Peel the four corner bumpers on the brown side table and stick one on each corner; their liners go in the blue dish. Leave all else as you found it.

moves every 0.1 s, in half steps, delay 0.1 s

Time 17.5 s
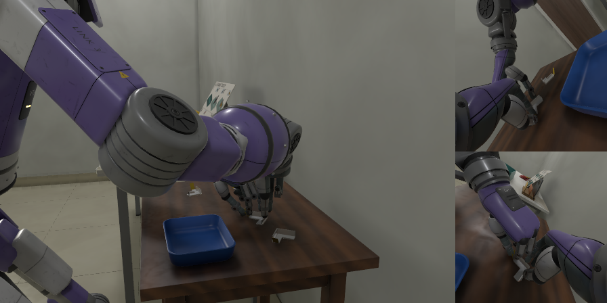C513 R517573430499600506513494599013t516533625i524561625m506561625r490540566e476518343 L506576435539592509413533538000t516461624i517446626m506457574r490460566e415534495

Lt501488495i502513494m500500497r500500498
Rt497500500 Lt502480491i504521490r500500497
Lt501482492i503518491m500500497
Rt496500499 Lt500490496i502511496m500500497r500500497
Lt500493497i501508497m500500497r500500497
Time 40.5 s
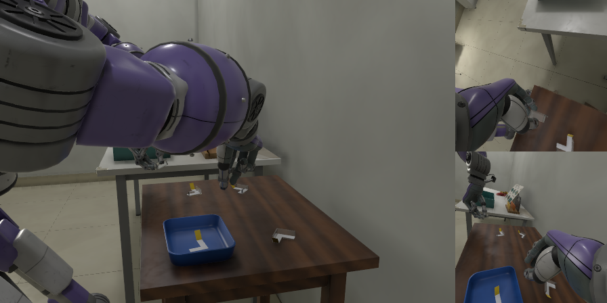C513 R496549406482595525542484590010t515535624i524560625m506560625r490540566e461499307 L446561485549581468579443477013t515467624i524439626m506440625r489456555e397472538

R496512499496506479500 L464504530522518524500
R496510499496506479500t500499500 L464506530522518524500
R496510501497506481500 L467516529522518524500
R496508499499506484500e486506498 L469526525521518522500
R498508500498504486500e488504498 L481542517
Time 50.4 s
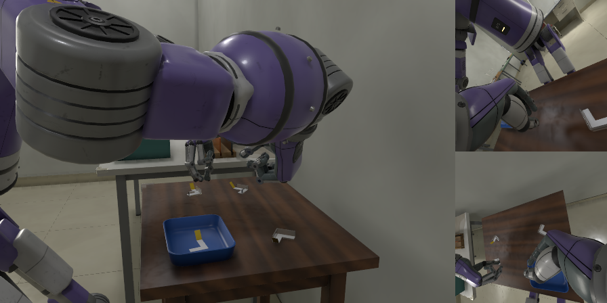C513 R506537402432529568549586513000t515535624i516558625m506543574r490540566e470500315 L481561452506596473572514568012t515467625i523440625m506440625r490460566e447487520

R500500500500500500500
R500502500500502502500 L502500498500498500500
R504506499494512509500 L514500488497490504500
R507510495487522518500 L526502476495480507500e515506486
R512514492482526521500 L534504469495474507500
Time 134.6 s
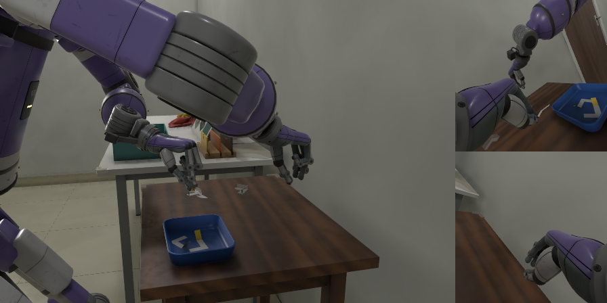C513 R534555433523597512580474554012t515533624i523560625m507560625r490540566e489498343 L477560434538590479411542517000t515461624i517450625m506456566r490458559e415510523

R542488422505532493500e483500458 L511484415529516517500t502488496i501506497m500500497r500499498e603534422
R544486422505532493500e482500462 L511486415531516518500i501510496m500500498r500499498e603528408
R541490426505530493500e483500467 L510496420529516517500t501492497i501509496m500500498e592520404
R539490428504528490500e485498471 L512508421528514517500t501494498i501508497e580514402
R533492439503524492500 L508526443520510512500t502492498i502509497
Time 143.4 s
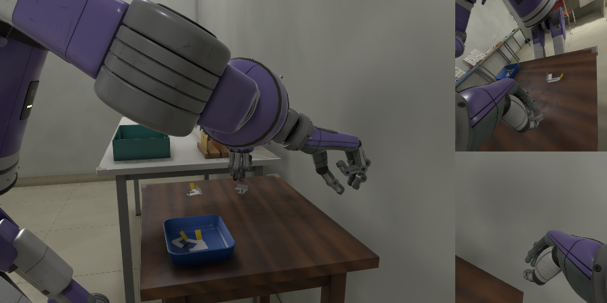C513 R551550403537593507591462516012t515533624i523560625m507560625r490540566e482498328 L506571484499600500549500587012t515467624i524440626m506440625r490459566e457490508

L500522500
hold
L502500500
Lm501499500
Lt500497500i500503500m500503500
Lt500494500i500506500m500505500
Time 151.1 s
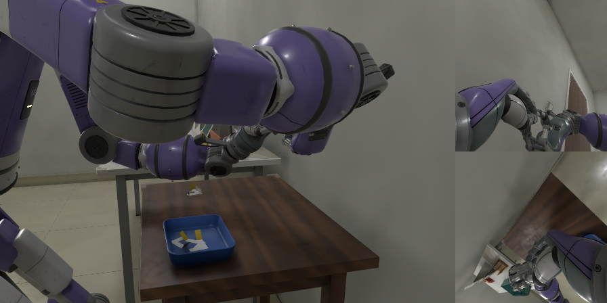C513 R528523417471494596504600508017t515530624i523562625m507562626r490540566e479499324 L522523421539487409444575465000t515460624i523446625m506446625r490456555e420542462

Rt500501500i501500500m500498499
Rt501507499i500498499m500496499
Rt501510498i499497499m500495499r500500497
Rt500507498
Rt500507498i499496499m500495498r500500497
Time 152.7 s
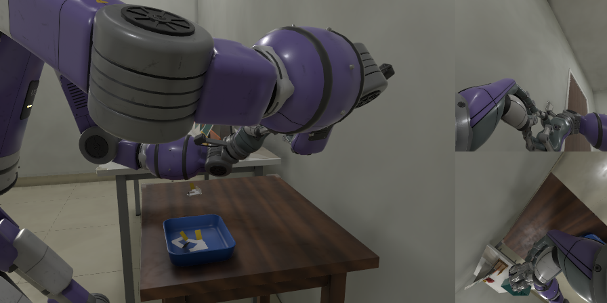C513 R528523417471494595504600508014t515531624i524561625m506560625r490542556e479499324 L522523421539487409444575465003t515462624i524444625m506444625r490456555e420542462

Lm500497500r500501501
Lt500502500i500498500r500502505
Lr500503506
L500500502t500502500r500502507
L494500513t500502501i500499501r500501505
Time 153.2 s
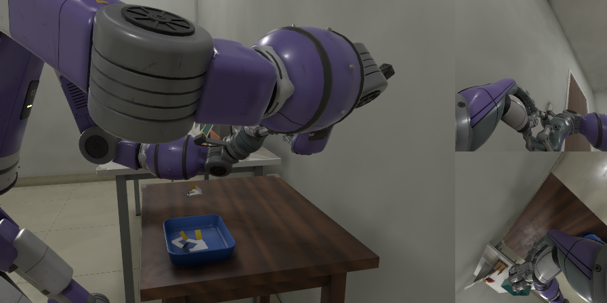C513 R528523417471494596504600508014t515531624i524561625m506560625r489543556e479499324 L522523421539487409444575465009t515465624i524441625m506441625r490459561e420542462

L487502528r500500504
L486506536
L486506532e487502526
L491502517
L497500506
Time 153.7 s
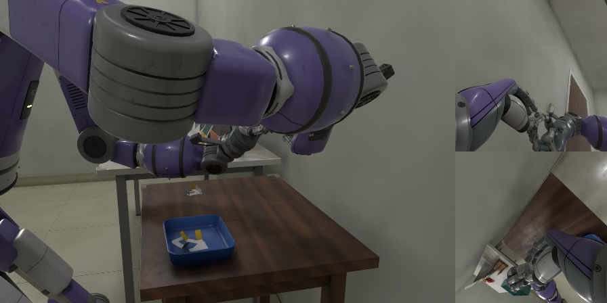C513 R528523417471494596504600508014t515531624i524561625m506560625r489543556e479499324 L519524428539487409444575465011t514466625i524440626m506441625r490460566e417542467

hold
hold
R505502481 L495504515506502501500
R513504462 L493506531511504504500
R521510459491496494500 L494508537521506508500
R526518466482492487500 L496508536529508511500
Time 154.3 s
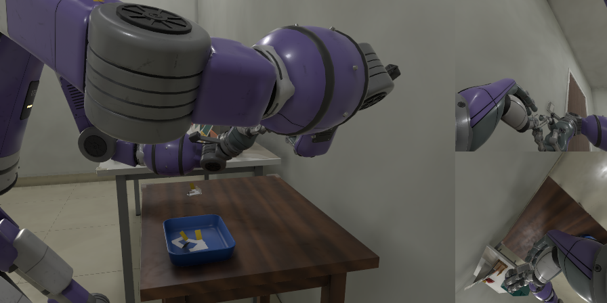C513 R529524413471494596504600508014t515531624i524561625m506560625r489543556e479498323 L518524431538491408443576469011t515466625i524440626m506441625r490460566e416542471

R531522475477490482500 L498510536532510512500e502480569
R532526481475490481500 L500510535534512512500e506474572
R531524485475490481500 L500508535534512512500
R529526485473488481500 L500510536534512514500
R529524487473488479500 L498510536534512514500
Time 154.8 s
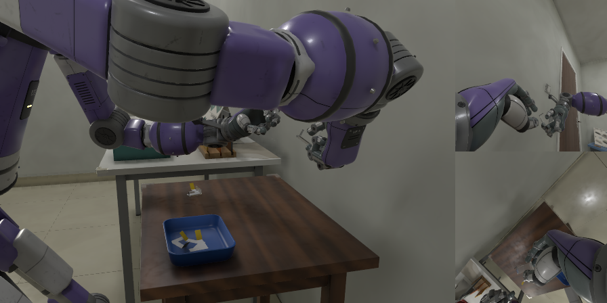C513 R537531406464517592519598489014t515532624i524561625m506560625r489543556e483494327 L517528440529522407433574497011t515466625i524441626m506441625r490460566e416536491

R529524487473490479500 L498512534534512512500
R529526485473490479500e519480520 L498510536536510512500
R529526487473488481500e517480519 L495510538536510512500
R529526487473490481500 L493512541536508512500
R529526487473490479500 L490514545536508512500
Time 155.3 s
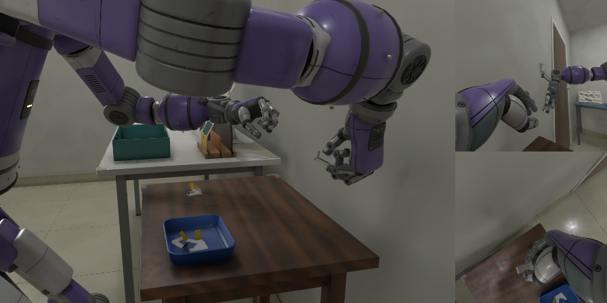C513 R545538402460545580538587470014t515532624i524561625m506560625r489543556e488490333 L516532450515554417426562526011t515466625i524441626m506441625r490460566e420523509

R529524485473488479500 L488512547537508510500
R527526486473488479500 L488514549537506510500
R526528488473490481500 L485516552539504511500e501446541
R528526489473490479500 L483516554539504509500e498446536
R528526489475488479500t500510497i499496499m499493497r500501500 L480516555537504508500
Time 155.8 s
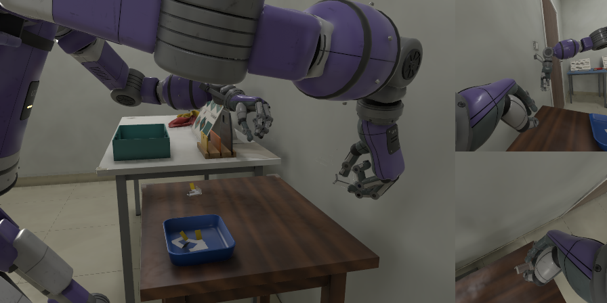C513 R552547397463570561557569455014t515532624i524561625m506560625r489543556e492488338 L512537464504580440422541548011t515466625i524441626m506441625r490460566e422509521

R527528486473488479500t500509497i499497499m500494497 L478516557537502508500
R524528488473490481500t500510497i499496499m500493497 L476518559537502506500
R526528488475490481500t500508497m500494497 L476516559537502506500
R526532488475490479500t500510497m499493497 L477518561539502507500
R526538488473490479500t500508498i499497499m500494498 L477520561539502509500
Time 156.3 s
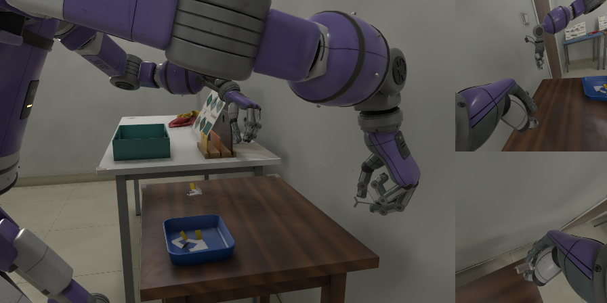C513 R560555393472588539572546448014t515532624i524561625m506560625r489543556e494488344 L506543480497595470422516560011t515466625i524441626m506441625r490460566e419499528

R524546488477490482500t500509498i499496499 L478518559537500506500
R520556491480490484500t500511497m500493497 L476518555535500506500
R511556494488496490500t500512496i499495498 L482514548530500505500
R502550498m499492496 L486512536523502506500
R500530500t500510498i499496499m500493497 L493508519514502502500
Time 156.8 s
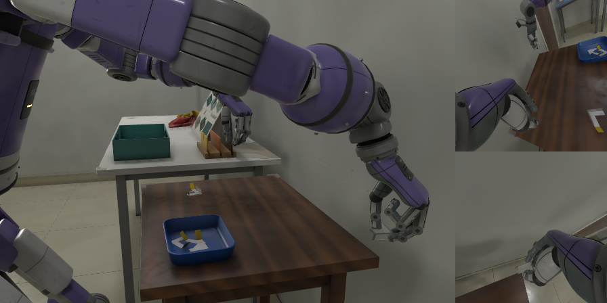C513 R566567390483597520582525448013t515532624i524561625m506560625r489543556e494492352 L500548497491600502422491561011t515466625i524441626m506441625r490460566e416493531

R498512500500500500500t500507498i500497499m500494497 L497502506
R500500500
Rt500508498 L500500500
Ri499498500
hold
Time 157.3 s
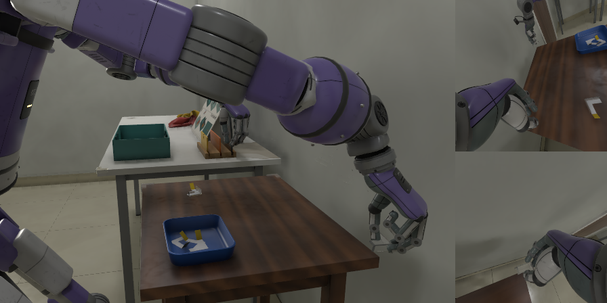C513 R566571390484597519582524448014t515531624i524560625m506560625r489543556e493494353 L499548499490599508422487561011t515466625i524441626m506441625r490460566e416492532

hold
hold
R500514500
R500526502
R495532503
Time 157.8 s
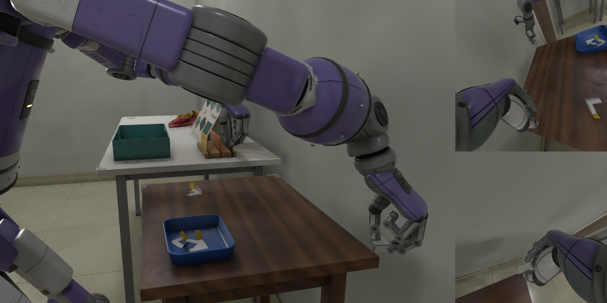C513 R566572390484597519582524448014t515532624i524561625m506560625r489543556e493495354 L499548499490599508422487561011t515466625i524441626m506441625r490460566e416493532

R493528503
R491518505e500502500
R486508510
R484502509
R484502509
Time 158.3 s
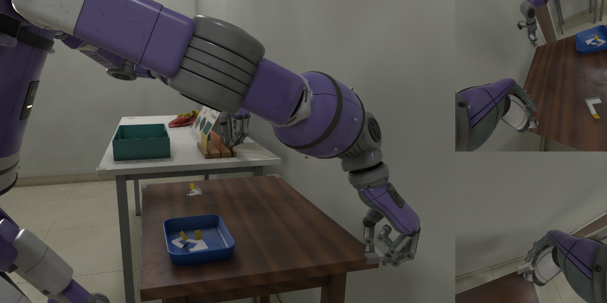C513 R564578391484597519582524448014t515532624i524561625m506560625r489543556e493497355 L499549499490599508422487561011t515466625i524441626m506441625r490460566e416493532

hold
R493502505t500508498i499495498m500492497
Rt501509497i499493498m500491496
Rt501510497m499490496
Rt500507498i499494499m499492497
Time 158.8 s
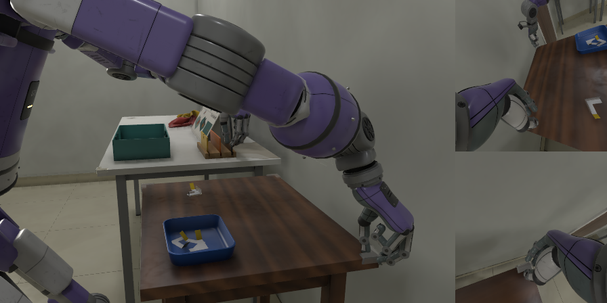C513 R562578392484597519582524447014t515533624i524562625m507562625r489543556e492497354 L499548499490599508422487561011t515466625i524441626m506441625r490460566e416493532

R493502505t500502499i499498499m500497499
R493502507t500499500i500501500m501501500
R493504507t500498500i500501500m501502500
R495502505t500497501i500501500m500501500
R502498500t500497500i499501499m500501499
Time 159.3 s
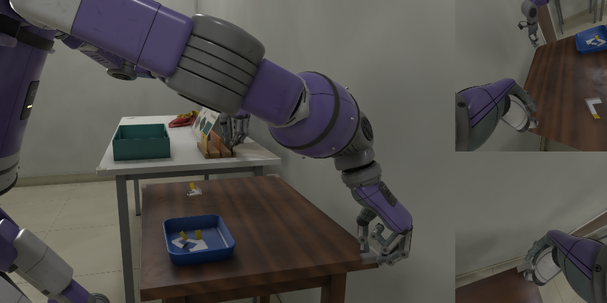C513 R562578392484597519582524447017t515533624i525565626m507564626r489543556e492497354 L499548499490599508422487561011t515466625i524441626m506441625r490460566e416493532

R509494495i499501499m500501499
R520494489m500501500
R525496484t500499500m500502500r500499502
R520502487t500498500m500501500r500499505
R514504492t500498501
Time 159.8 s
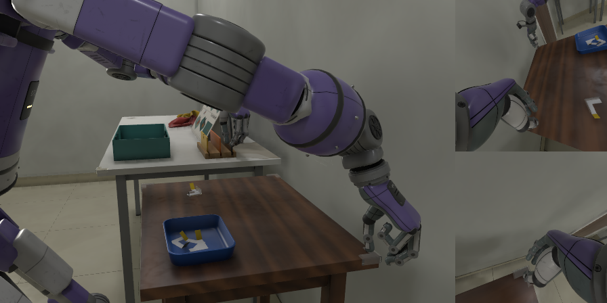C513 R565577390483597519582524448021t515530624i524566625m507566625r489543556e493497356 L499548499490599508422487561011t515466625i524441626m506441625r490460566e416493532

R505512497r501499505
R500518498r501499505
R498520500r500499504
R496524499r500499503
hold
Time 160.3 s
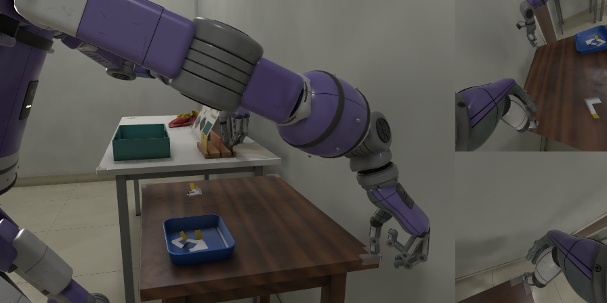C513 R567578389484597520582525448025t514526625i524566625m507567625r490541564e493497359 L499548499490599508422487561011t515466625i524441626m506441625r490460566e416493532

R494524499
Rt502503500
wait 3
Rt502504499
hold
R494514499t503504499
R496502499t503505500
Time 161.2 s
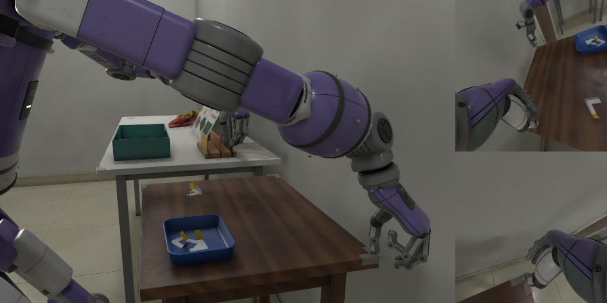C513 R567578389483596520581525448025t514526624i524566625m507567625r490541566e493497359 L499548499490599508422487561011t515466625i524441626m506441625r490460566e416493532

R498484500
R500464500
R500450500t499499500
R498450500t498497500
R500470500
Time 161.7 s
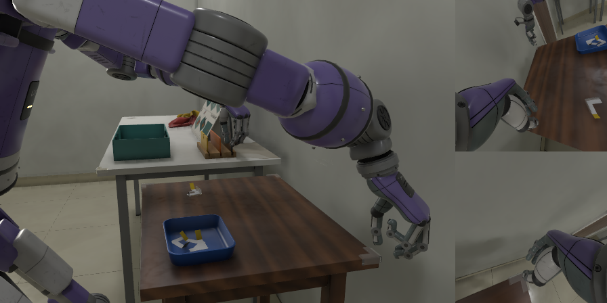C513 R567571389484597519582524448021t517531624i524566625m507567625r490541566e494494354 L499548499490599508422487561011t515466625i524441626m506441625r490460566e416493532

R500490500
hold
R500500500
Li500499500
Lt500505501i500493501m499503498
Lt500518503i499478503m499513486
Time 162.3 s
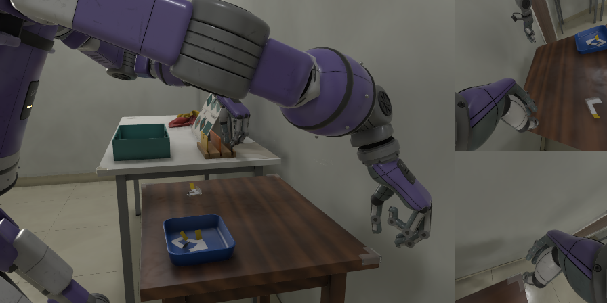C513 R567567389484597519582524448024t515528624i524566625m507567625r490541566e494493352 L499548499490599508422487561012t515467625i524440626m506441625r490460566e416493532

Lt500534501i497465501m499517467
Lt500538498i494464497m500510459
Lt501529496i495476495m501503469
Li495489496m501500485
Lm500501494
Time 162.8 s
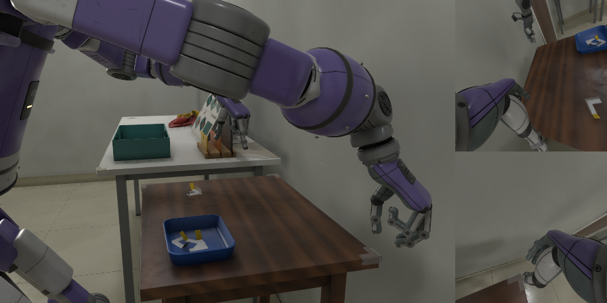C513 R567567389484597519582524448024t515528624i524566625m507567625r490541566e494493352 L499548499490599508422487561067t515509624i518397625m506457580r490460566e416493532

Li498497499m500500496
Lm500499497
hold
R495494505500498500500t500504500i500496500m500495500 L496500499t499489502i499507501
R483482515500494498500e501484482 L492502497498502498500t499483502i499512502
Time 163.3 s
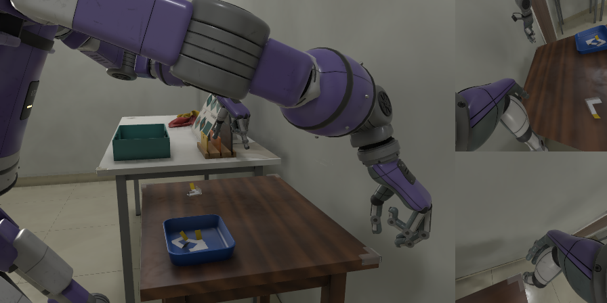C513 R566567389484597519582524448023t515528624i524566625m507566625r490541566e494493352 L499548499490599508422487561071t515512623i515395624m506457574r490460566e416493532

R466476531499486496500i500496500 L487502494494504497500t500484501i500512501
R445480547499480494500t500501500i500499500m499500500 L483504493495506495500t500489500i500505499
R430488563499476494500t500503500i500499500m500498500 L481504493493508493500t500490500
R425488570499472494500t500500501i500499500 L477504492493508493500t500487500i500505499
R423488572499472494500t500501500m500499500 L475506492491510492500t500488500i500509500
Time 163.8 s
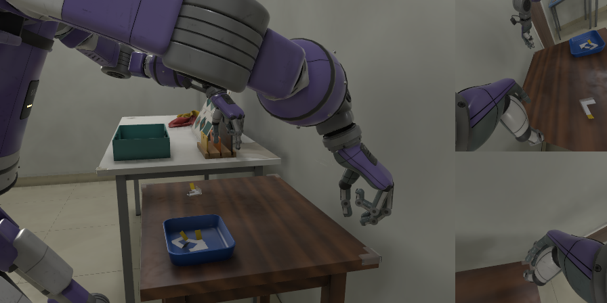C513 R554562401486598516590519462014t515533624i524562625m506561625r490541566e493490345 L495549498495600504425493566042t515490625i515410626m506456574r490460566e412491533

R418490573499470494500t501507498i499496499m500496499r500500499e502498500 L471508489491510492500t500490500i500510500
R418492573499470494500t500502499i499500500m500499500r500500501 L469508489491510492500t500492500i500510500
R423490572499472494500t500506499i500498500m500497499r500500499 L471508489490512490500t500492500i500511500
R420494573499470494500t500508498i500497499m500497498r500500497 L472510487490512490500t500491500i500512500
R421496572497470491500t501510497i500495498m500496498r500500497e505508531 L469514489490510490500t500490500i500514500
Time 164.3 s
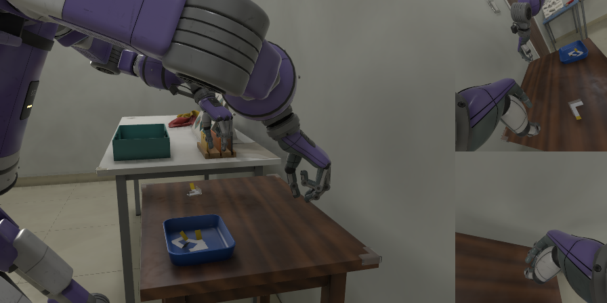C513 R533560420489599511598512487006t515538623i523560625m506558624r490541565e493491346 L488551494503600496432505573019t515475625i515426626m506457574r490460566e404488535

R418500573499470492500t500494502i500501501m500503502r500500502e505508539 L469516489490510490500t500493500i501514500
R423500572499472494500t499490503e505510543 L469518489492512490500t501496499i501506499
R421504572499472494500m500504502e502514549 L471522489491512492500t500499499i500504499
R421504572499470492500e501516555 L471526489489512492500t500498499i500504499
R418506575499470492500e498518560 L469528489490512490500t500493498i501509498m500500498r500500499
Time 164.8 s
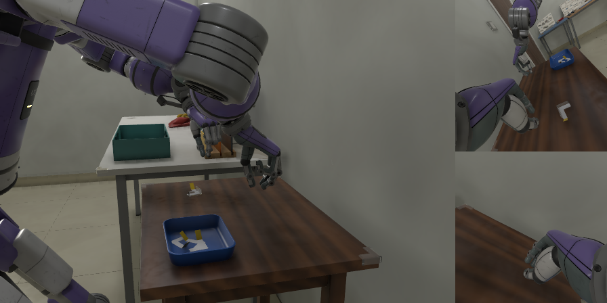C513 R511560439494600508599505514011t515534624i523560626m506560626r490541566e494494356 L480556491511599487441517579003t515467624i516440625m506456574r490460566e397486535

R421510572497472491500e495518564 L469530489492510490500t500500501i500501500m501500500r500500501
R421510572499472492500e490518567 L473528489492510490500t500501500i500499500m500500501
R418512573499470494500e488518571 L473528489491510492500t500497499i500504499m500500499r500500499
R423510570499470494500e484516568 L477524490493510493500t500499500i500499500m499500500r500501500
R423510570499472492500e479514572 L479522492493508493500t501495499i501504499m500500499r500500499
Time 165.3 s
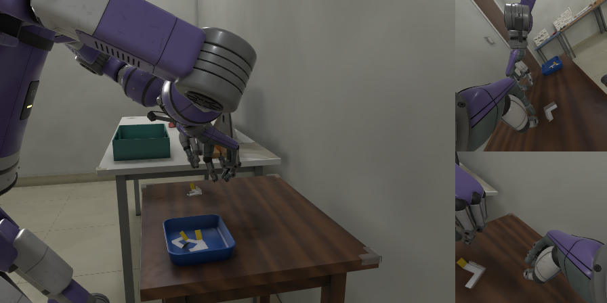C513 R490562459500600505591498540012t515533625i523560626m506560626r490541566e492499374 L473563487517596477450528582000t515463623i517446624m506456573r490460565e393488534

R433510559499476492500 L483518493493506495500t500502501i499495501m500500501r500500501e496508497
R443508549499480496500 L485516493495506495500
R464504530498486498500 L492510497
R485502516 L494504497498502500500i500498501
hold
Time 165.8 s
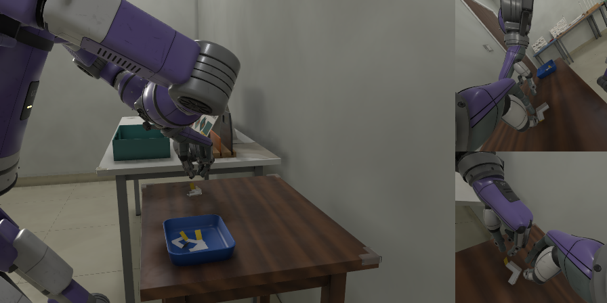C513 R476564471504600504582494556012t515533625i523560626m506560626r490541566e487502388 L470567486520594472456534583000t515464624i516442625m506456574r490460566e392490534

L500500500
hold
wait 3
R500520500 L502516498
R500540500e483528495 L505530495
R502546502e477540490 L505536493
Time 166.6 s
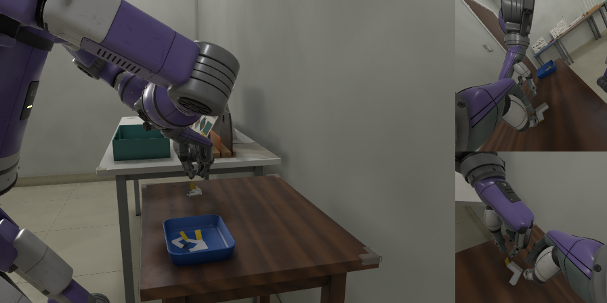C513 R476566472504600505582494556012t515533625i523560626m506560626r490541566e487503389 L470568485520594472456534583000t515464624i516442626m506456574r490460566e392492533

R502538502 L505530493
R500534500 L506524491
R500524500 L508516491
R501524496 L505512493
R503524496t503499501
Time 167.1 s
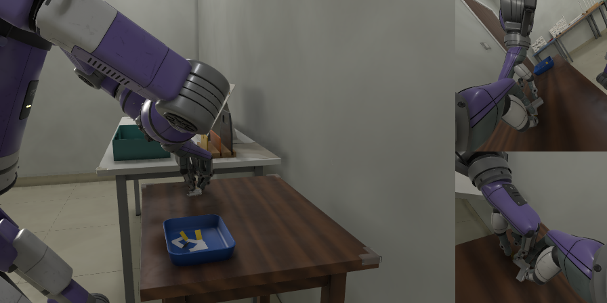C513 R475573472504600505582494557011t513534624i523560626m506560626r490541566e483509388 L471575483520594472456534583000t515464624i516442626m506456574r490460566e394499530

hold
Rt503498501 Lt500501501
Ri501500499 Lt500499501i500503500
Rt504498501 L504502503t500496500i500505500
Rt504497502 L504500503t499495500i500505500
Lt500495500i501506500
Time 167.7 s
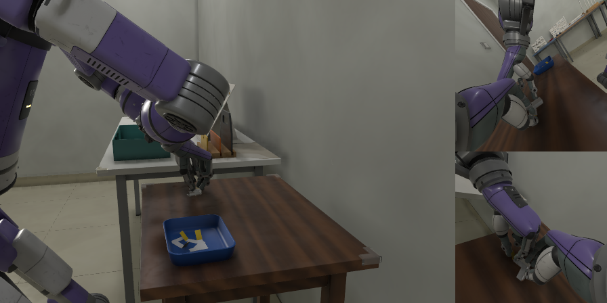C513 R475573472503600505582495557010t513535624i524560625m506560626r490541566e483509388 L471576483520594472456535583000t516462625i516444626m506457574r490460566e394499530

Rt505497502 Lt500495498i501505498r500500499
Ri500501501 Lt501487494i502512494m500500497r500500497
Lt502479490i503520490
Rt505496501 Lt502485494i503514494m500500497r500500497
Lt501487495m500500497r500500497
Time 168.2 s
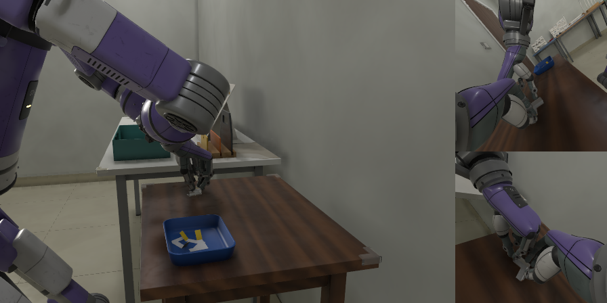C513 R475573472503600505582495557011t514534624i524561626m506560626r490541566e483509388 L471576483520594472456535583000t515458623i517448625m506457572r490460564e394499530

Rt506496501 L502502502m500500497
Ri500499500 Lt501485494i501517492m500500497r500500497
Lt501482493i501519491m500500497r500499497
Lt501484493i502517492m500500497
Rt507496502 Lt501491497i502509496m500500497r500499497
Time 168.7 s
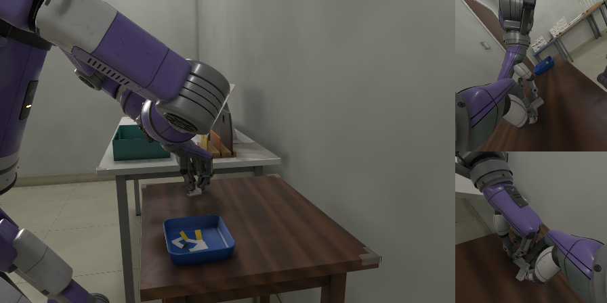C513 R476573472503600505582494557011t514534624i524561626m506560626r490541566e483509388 L472576483520594472456534583000t515458623i517448625m506456567r490459559e394499530

Lt501493497i501508497m500500497
Lm500499498r500499498
L502496500
L504488499m500499499r500498499
L505484497
